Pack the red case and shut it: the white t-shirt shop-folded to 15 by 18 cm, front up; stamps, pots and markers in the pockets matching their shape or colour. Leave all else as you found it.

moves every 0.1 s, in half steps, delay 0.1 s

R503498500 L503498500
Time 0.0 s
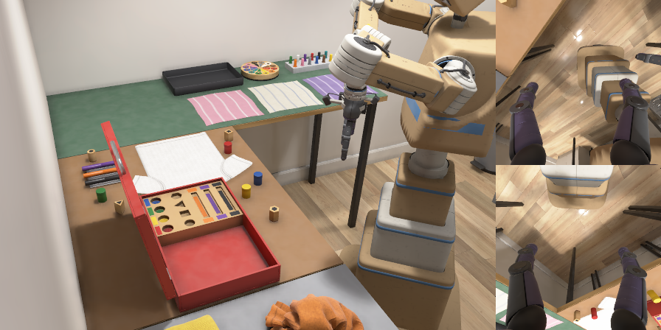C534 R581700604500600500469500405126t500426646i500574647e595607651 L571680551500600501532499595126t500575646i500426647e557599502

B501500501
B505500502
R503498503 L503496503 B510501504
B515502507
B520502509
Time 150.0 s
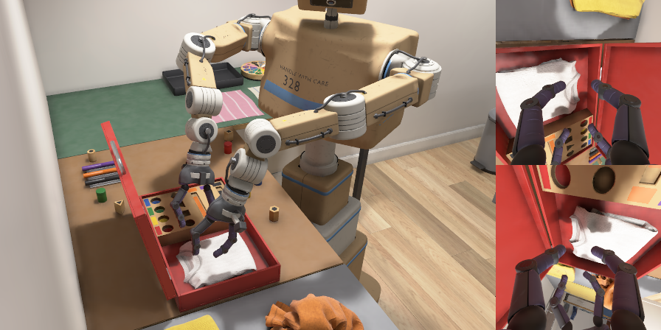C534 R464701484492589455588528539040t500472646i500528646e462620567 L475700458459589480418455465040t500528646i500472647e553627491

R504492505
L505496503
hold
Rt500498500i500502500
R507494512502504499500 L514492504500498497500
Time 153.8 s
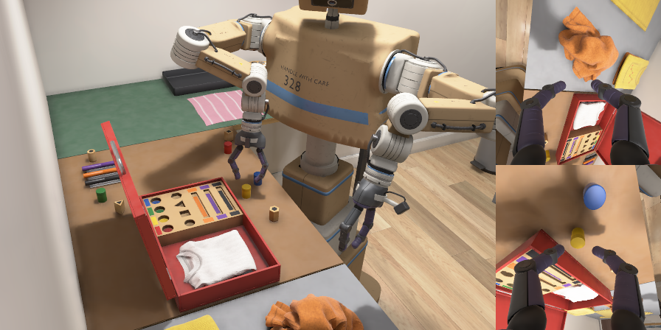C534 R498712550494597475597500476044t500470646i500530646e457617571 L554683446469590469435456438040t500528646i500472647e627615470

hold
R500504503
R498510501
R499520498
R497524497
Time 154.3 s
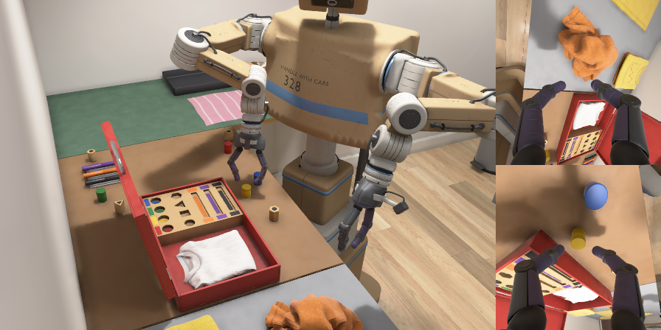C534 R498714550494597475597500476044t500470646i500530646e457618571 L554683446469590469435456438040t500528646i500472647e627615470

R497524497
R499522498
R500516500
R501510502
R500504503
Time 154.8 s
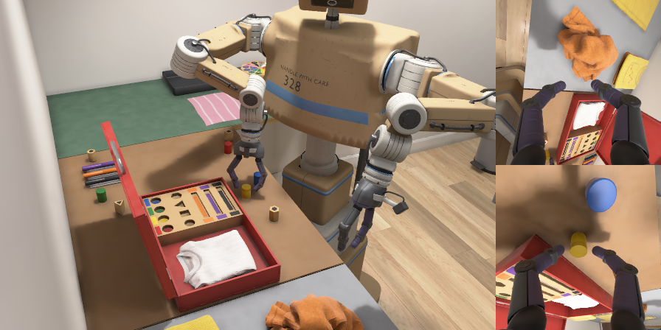C534 R497720549494597475597500476044t500470646i500530646e456624571 L554683446469590469435456438040t500528646i500472647e627615470

hold
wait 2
Rt500504500i500495500
hold
Rt500504500
Rt500504500i500496500
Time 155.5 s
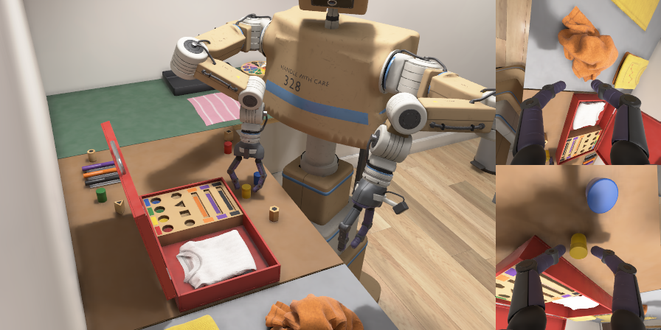C534 R497720549494597475597500476038t500473646i500527646e456625571 L554683446469590469435456438040t500528646i500472647e627615470

Rt500504500i500496500
Rt500504500i500496500
Rt500504500i500496500
Rt500504500i500496500
Rt500499500i500499500
Rt500503499i500494498
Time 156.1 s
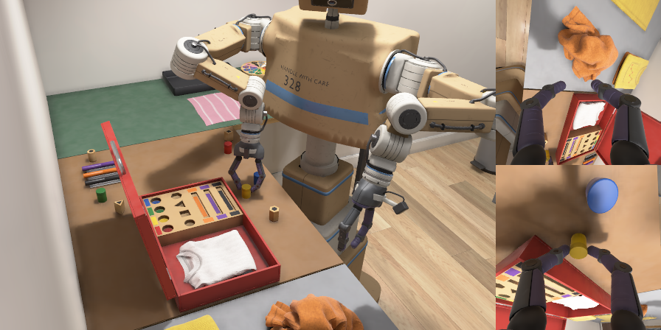C534 R497720549494597475597500476026t500479646i500521647e456625571 L554683446469590469435456438040t500528646i500472647e627615470

Rt500508497i500487496
Rt500511496i500484494
Ri500486495
Rt500511497i500485495
hold
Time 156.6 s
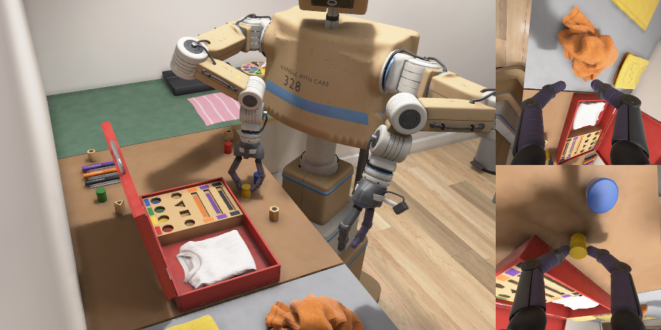C534 R497720549494597475597500476023t500480645i500519646e456625571 L554683446469590469435456438040t500528646i500472647e627615470

hold
hold
R500482503
R501466502
R498444501
R496430498e496434511
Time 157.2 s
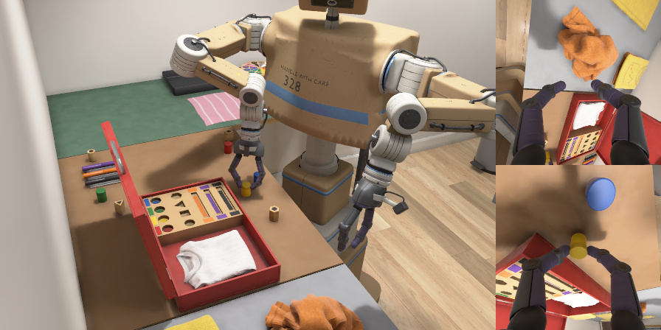C534 R497717549494597475597500476023t500480646i500520646e456622571 L554683446469590469435456438040t500528646i500472647e627615470

R485428491
R475436482
R459456471500502500500
R444472463
R436484459
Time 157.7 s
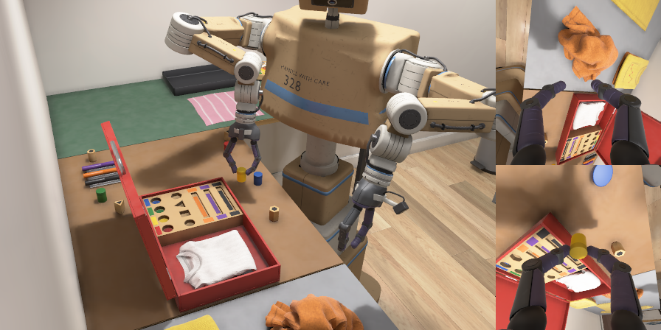C534 R492702545494597475597500476023t500480646i500520646e452609577 L554683446469590469435456438040t500528646i500472647e627615470

R435486457
R437488461
R441490462
R441494462
R439496459e492502509
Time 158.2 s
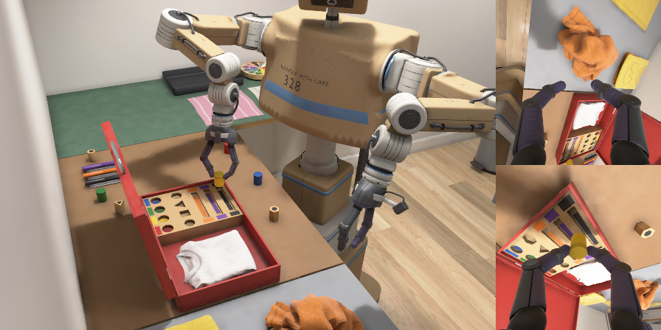C534 R476699534494597476597500475023t500480646i500520646e445609585 L554683446469590469435456438040t500528646i500472647e627615470

R439496459e498504501
R441496455e502506496
R442500457e505508491
R439500456
R438500458
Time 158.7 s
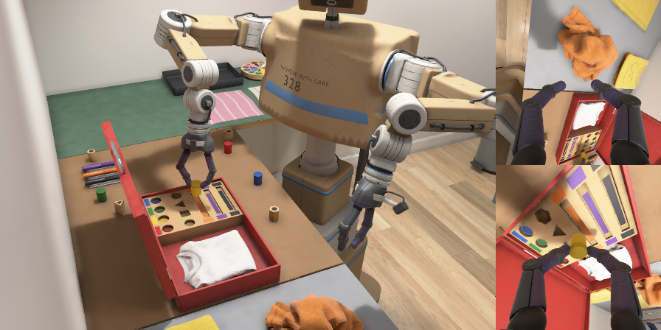C534 R461699522494597476597499475023t500480646i500520646e444610585 L554683446469590469435456438040t500528646i500472647e627615470

R438502458
R439506459
R440510461
R454518468
R468528479
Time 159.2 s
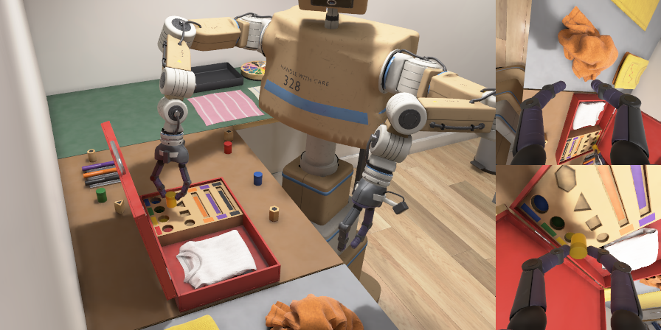C534 R444701510495597476597499475023t500480646i500520646e448614580 L554683446469590469435456438040t500528646i500472647e627615470

R485530491
R496524501
R501514504
hold
hold
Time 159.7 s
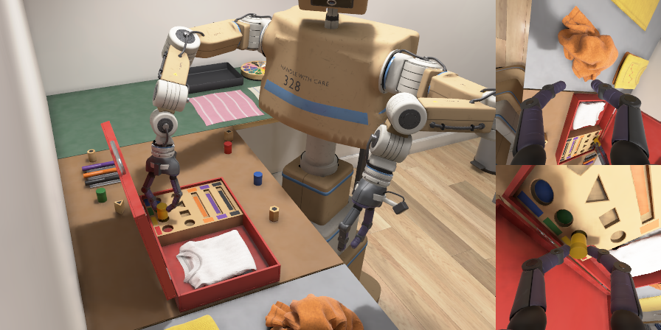C534 R440707507494597475597500475023t500480646i500520646e450619576 L554683446469590469435456438040t500528646i500472647e627615470

hold
R503498503
R503500503
R503506503
R501508504
R501510504
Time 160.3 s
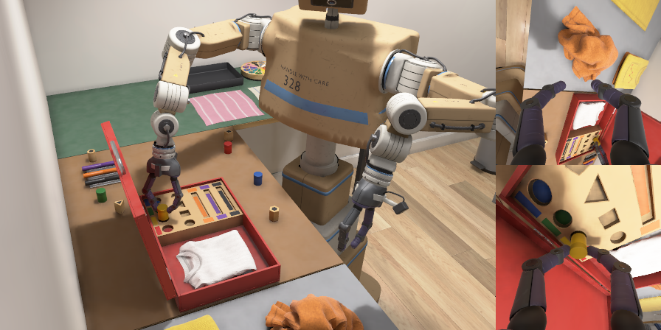C534 R440708507494597475597500475023t500480646i500520646e451620576 L554683446469590469435456438040t500528646i500472647e627615470

R499512506
R501510504
R500506503
hold
hold
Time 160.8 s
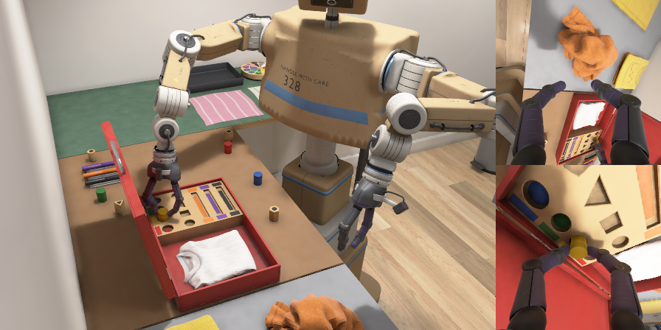C534 R440711507494597475597500475023t500480646i500520646e451622576 L554683446469590469435456438040t500528646i500472647e627615470

R501498504
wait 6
Rt500505498i500492498
Rt500501500i500499500
Rt500498500i500502500
Rt500496500i500504500
Rt500496500i500504500
hold
Rt500498500
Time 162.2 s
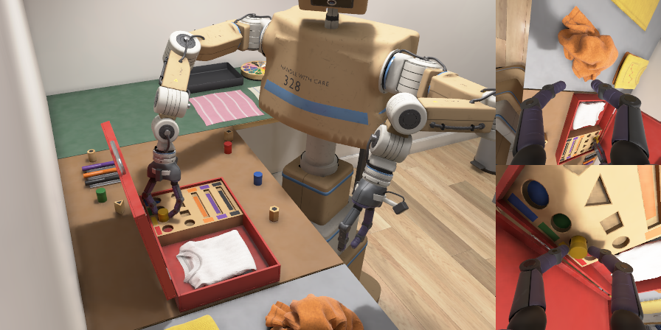C534 R440712507494597475597500475031t500476646i500524647e451622576 L554683446469590469435456438040t500528646i500472647e627615470

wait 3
R501488504
R501470504
R506454513500494500500
R517446530500484500500
R528454547499476498500e470458539
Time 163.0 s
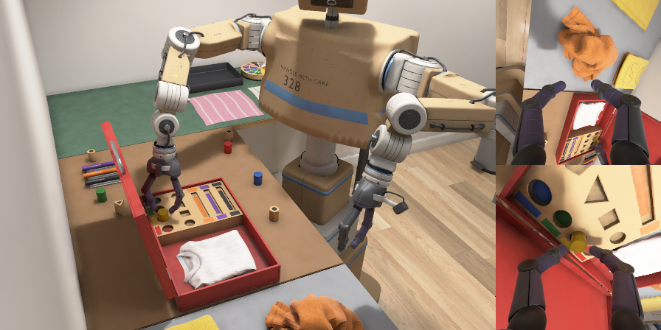C534 R441707508494597475597500477034t500474646i500525647e450619577 L554683446469590469435456438040t500528646i500472647e627615470

R536470558499470498500e466464548
R541484564500466500500
R543490566502464499500
R541492564502464499500
R541494564500464497500
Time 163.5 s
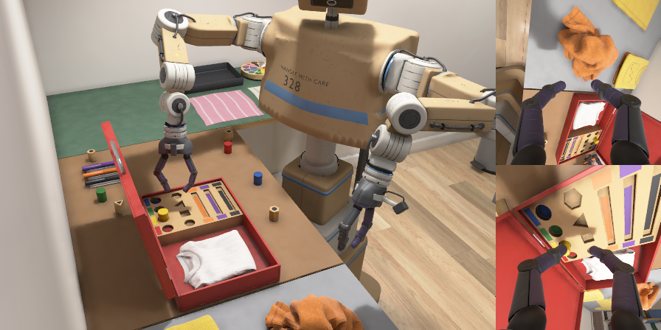C534 R450700521500596473600500502034t500474646i500525647e441610590 L554683446469590469435456438040t500528646i500472647e627615470

R541494564500464497500
R543496566502466499500
R545500569500466500500
R546502570500466500500e486494534
R546502573500466497500e488494536
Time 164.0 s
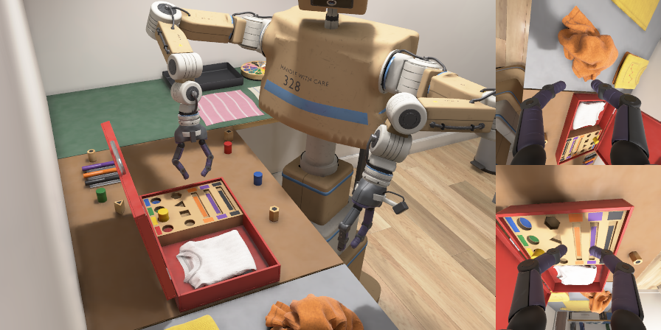C534 R461699537509596474594500533034t500474646i500525647e435608601 L554683446469590469435456438040t500528646i500472647e627615470

R546504576502466499500
R546506576502464499500
R545508574502464499500
R542512569500468497500
R536518558499474498500
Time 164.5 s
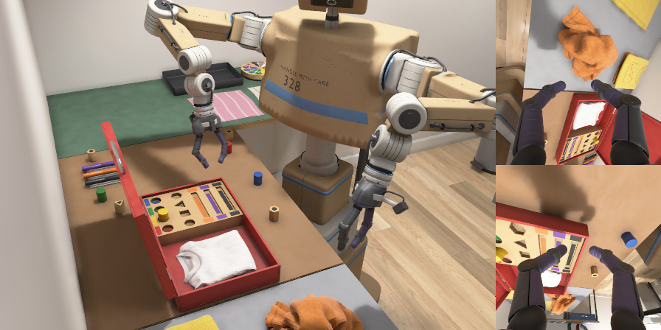C534 R473701556516596478580500560034t500474646i500525647e432608610 L554683446469590469435456438040t500528646i500472647e627615470

R531522545500480500500
R522524531502488499500
R514518517502494499500e501508492
Re502500493
R503498503
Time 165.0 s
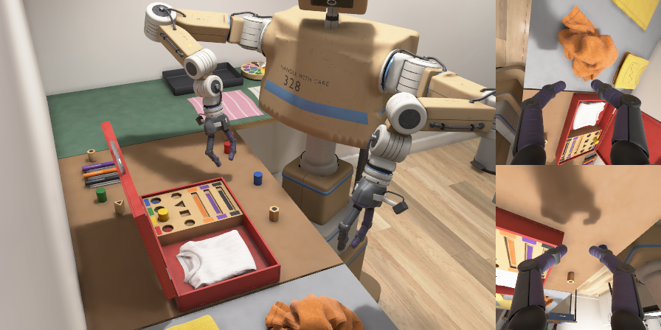C534 R480706566520596481569500572034t500474646i500525647e431612612 L554683446469590469435456438040t500528646i500472647e627615470

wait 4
R500498500
hold
hold
hold
B499503497
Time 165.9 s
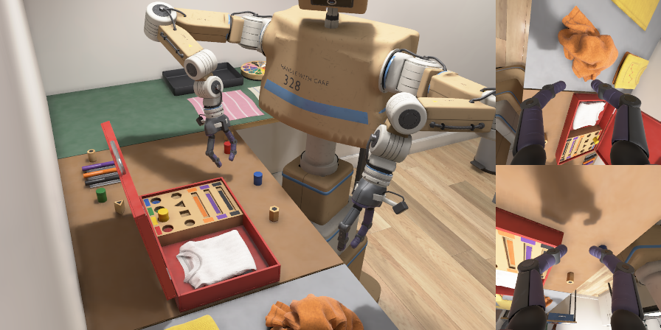C534 R480707566520596481569499572034t500474646i500525647e431612611 L554683446469590469435456438040t500528646i500472647e627615470

B495513490
B490525479
R507496499 B485536470
B483543464
B482546462
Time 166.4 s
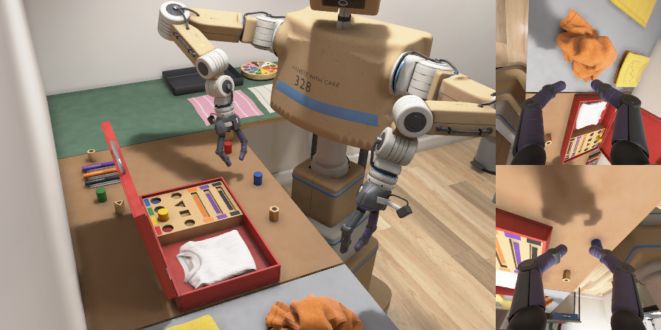C534 R491707568519596480574499567034t500474646i500525647e442612615 L556682443467590471431456443040t500528646i500472647e631615463

B484542465
B487534472
B491522482
hold
hold
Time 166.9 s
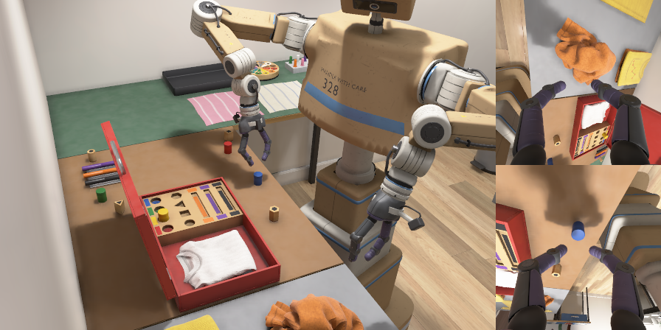C534 R506706568517596478580500560034t500474646i500525647e464612621 L559683437464590474426456450040t500528646i500472647e635615449

hold
hold
hold
hold
hold
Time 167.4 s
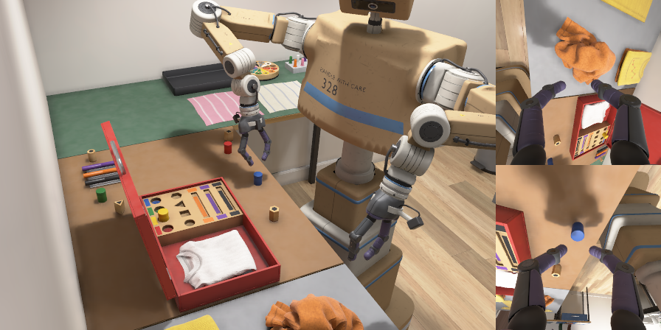C534 R506707568517596478580499560034t500474646i500525647e465612621 L559683437464590474426456450040t500528646i500472647e635615449

hold
R501506502t500496500i500504500
R503514500
R503524500
R502532499
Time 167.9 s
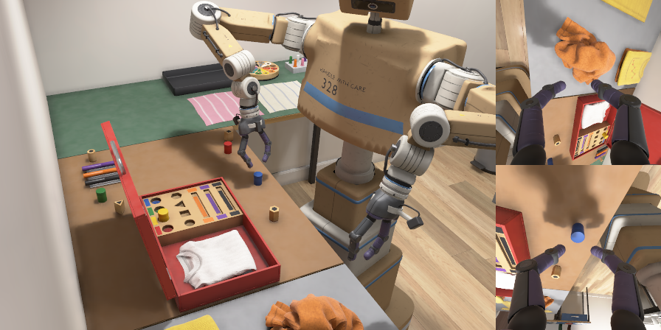C534 R506709568517596478580499560041t500471646i500528647e464613620 L559683437465590474426456450040t500528646i500472647e635615449

R502534499
R502534499
R502528499
R501524502
R501518502
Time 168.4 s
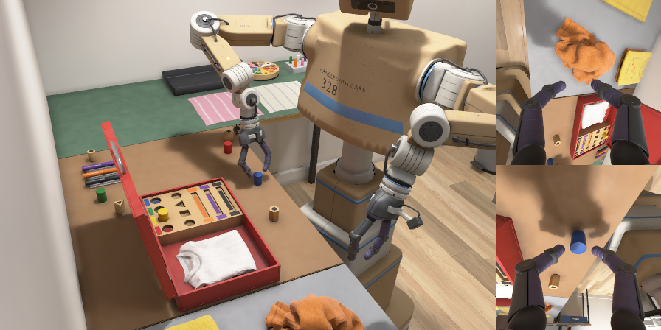C534 R506718567517596478580499560042t500470646i500529647e464620618 L559683437465590474426456450040t500528646i500472647e635615449

R501512502
hold
R501500502
R501498502
hold
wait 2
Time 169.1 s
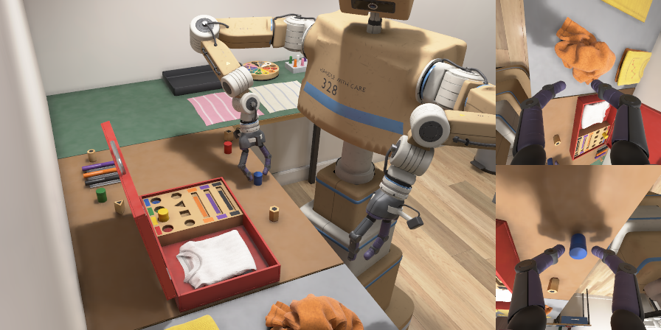C534 R506720567517596478580499560042t500470646i500529647e464623617 L559683437465590474426456450040t500528646i500472647e635615449

Rt500505500i500495500
hold
Rt500505500i500495500
Rt500505500i500495500
Rt500505500i500495500
Rt500505500i500495500
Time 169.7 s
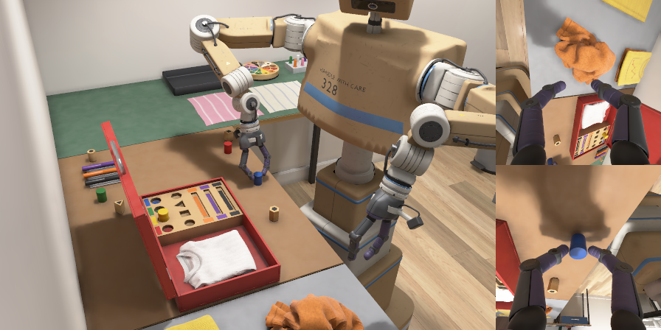C534 R506720567517596478580499560028t500477646i500522647e464623617 L559683437465590474426456450040t500528646i500472647e635615449

Rt500502500i500498500
Rt500504499i500494498
Rt500508497i500487495
Rt500511496i500483494
hold
Rt500511496i500484494
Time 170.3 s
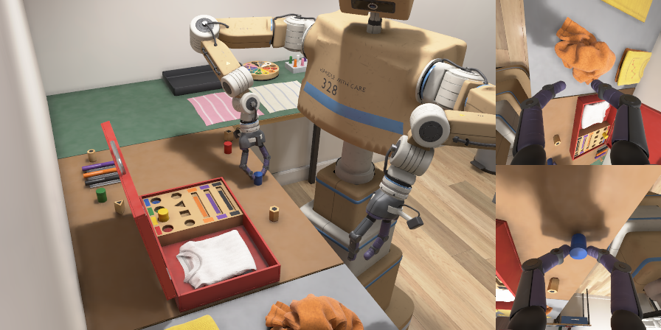C534 R506720567517596478580499560023t500480646i500520646e464623617 L559683437465590474426456450040t500528646i500472647e635615449

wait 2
R501480502
R500462500
R499442498500502500500
R493430495500506500500e505442509
R481428489500510500500
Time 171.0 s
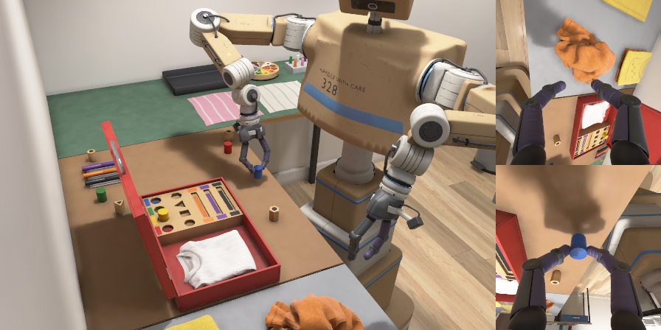C534 R506712566517596478581500559023t500480646i500520646e464618618 L559683437465590474426456450040t500528646i500472647e635615449

R467438485500514500500
R450454476500520500500
R438470471500522500500
R430482467500522500500
R428486465500520500500
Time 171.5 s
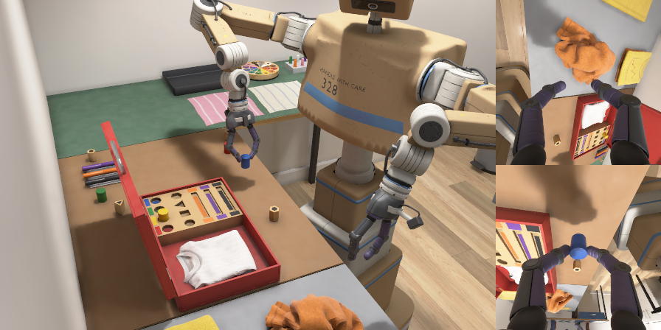C534 R494700560513596476589499546023t500480646i500520646e465608622 L559683437465590474426456450040t500528646i500472647e635615449

R432490467501518502500e501494489
R431492468500518503500e503494482
R431494468498518501500
R427496464498518501500
R428498465498518501500
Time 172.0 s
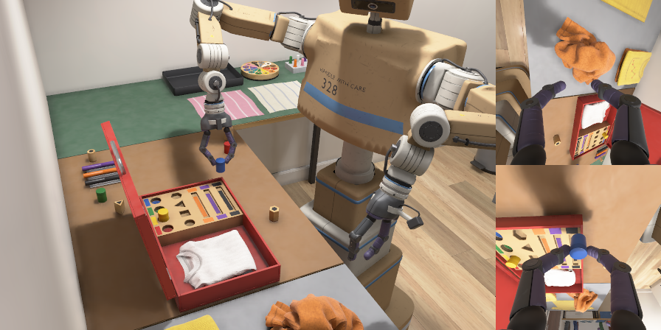C534 R476698551509596474595499530023t500480646i500520646e466607620 L559683437465590474426456450040t500528646i500472647e635615449

R428498465498518501500
R432498467498518501500
R433498464500520503500
R431498463500520503500
R430500464501518502500
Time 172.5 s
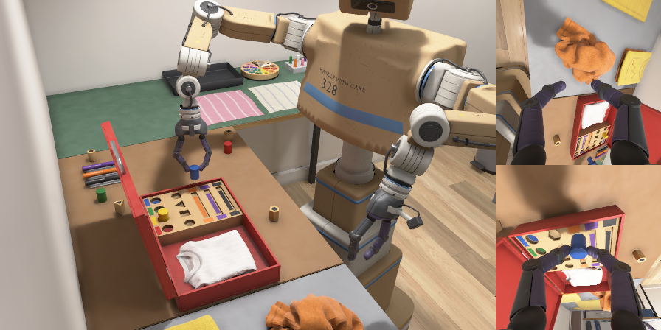C534 R457698541505596473599499515023t500480646i500520646e466610612 L559683437465590474426456450040t500528646i500472647e635615449

R430500464498518501500
R430502464498520501500
R430506467500520503500
R431512468500520503500
R444522476498514501500e540556419
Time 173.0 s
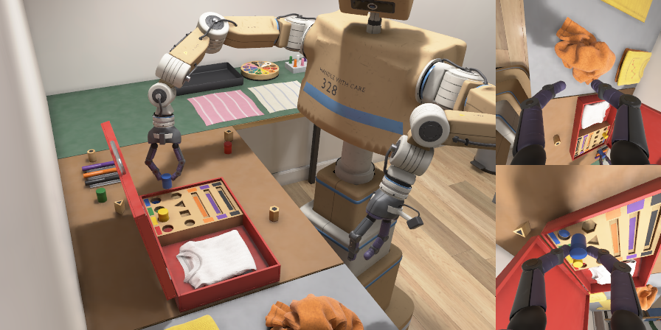C534 R438700532500596473600499498023t500480646i500520646e471615596 L559683437465590474426456450040t500528646i500472647e635615449

R462530482498508501500e540564432
R482532491
R496528498
R501516504
hold
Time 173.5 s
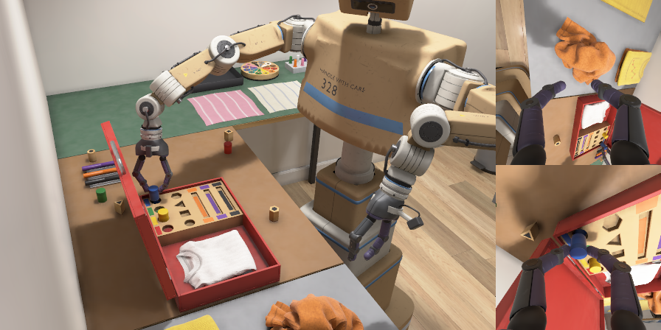C534 R431707527499596473600499493023t500480646i500520646e478627583 L559683437465590474426456450040t500528646i500472647e635615449

hold
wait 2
R505496506
R508496509
R508496509
R506496508
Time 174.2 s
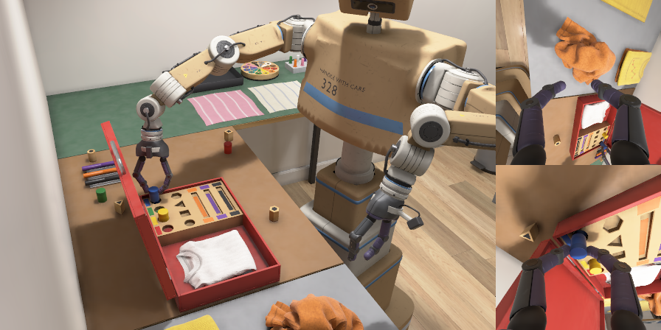C534 R431707528499596473600499493023t500480646i500520646e477627583 L559683437465590474426456450040t500528646i500472647e635615449

hold
hold
R507500505
R508504507
R507508505
R505510503
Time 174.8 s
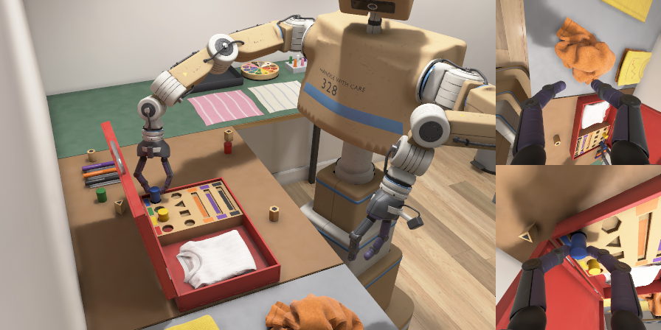C534 R432708528499596472600499493023t500480646i500520646e477626584 L559683437465590474426456450040t500528646i500472647e635615449

R504510505
R502508506
R502508506
R504506505
hold
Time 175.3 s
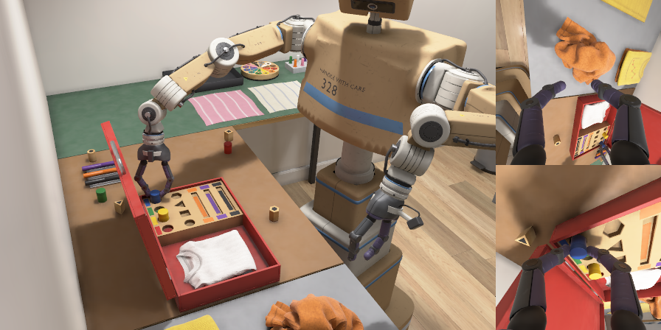C534 R432711528499596473600499493023t500480646i500520646e478629583 L559683437465590474426456450040t500528646i500472647e635615449

hold
R503498507t500509497i500488496
Rt500503499i500496499
Rt500499500i500501500
Rt500497500i500503500
Rt500496500i500503500
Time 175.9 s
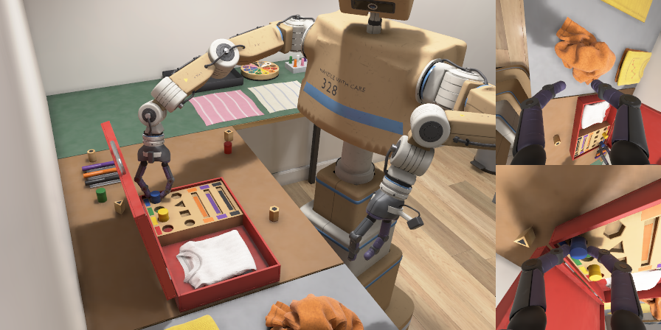C534 R431712528499596472600499493026t500479646i500521646e478630583 L559683437465590474426456450040t500528646i500472647e635615449

R504498505
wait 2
Ri500501500
hold
R505494506
R505480506
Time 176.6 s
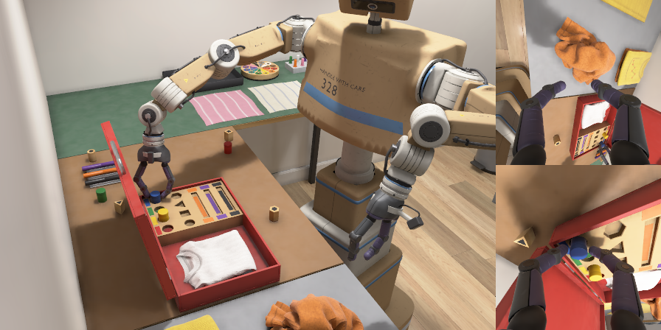C534 R431712528499596473600499493032t500476646i500524647e478630583 L559683437465590474426456450040t500528646i500472647e635615449

R508464507
R524450504t500499500
R541446503503502500500
R564460503
R581476502
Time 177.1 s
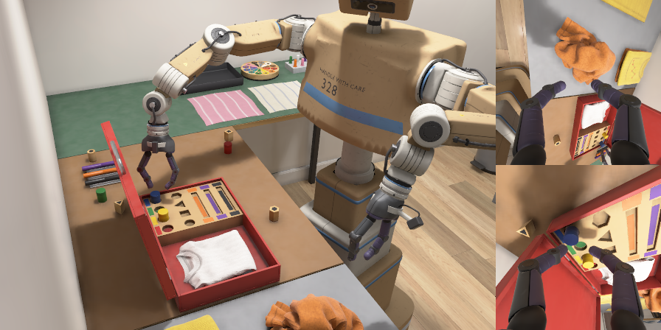C534 R436702527498596473600500492033t500475646i500525647e475621588 L559683437465590474426456450040t500528646i500472647e635615449

R588486501502502499500
R585490501
R585492501503502497500
R586492498503502497500
R586494498
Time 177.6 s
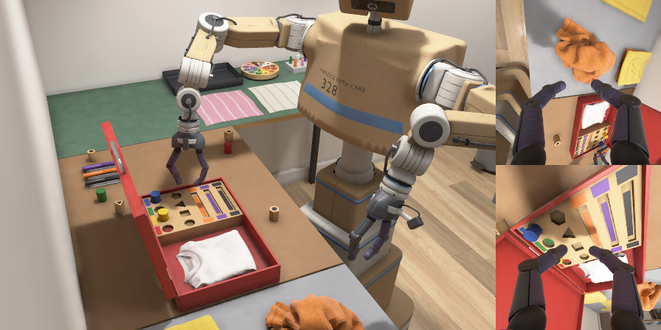C534 R458699527497597475599500490033t500475646i500525647e471615596 L559683437465590474426456450040t500528646i500472647e635615449

R585496501503502497500e509492485
R585498501
R582500500
R582502500502502499500
R584500499
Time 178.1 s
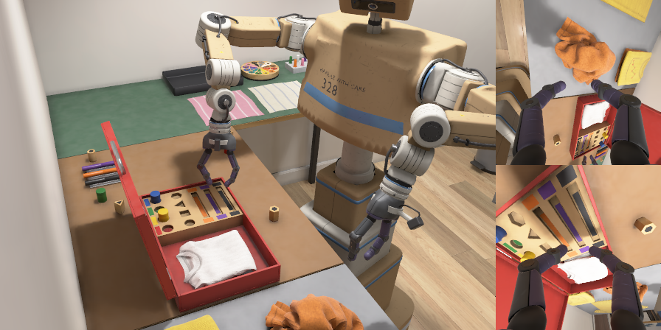C534 R480699526497597476599500488033t500475646i500525647e472613594 L559683437465590474426456450040t500528646i500472647e635615449

R586500498502502499500
R584500496
R586504498503500497500
R586506498503502500500
R585510501503502500500
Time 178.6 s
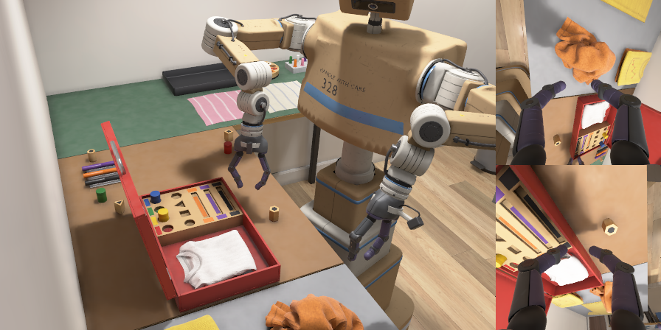C534 R501700524497598478599500487033t500475646i500525647e477614585 L559683437465590474426456450040t500528646i500472647e635615449

R581514502502502499500
R564528503e534514462
R542538502e527520470
R524536501e515524483
R511528501500500500500e507528489
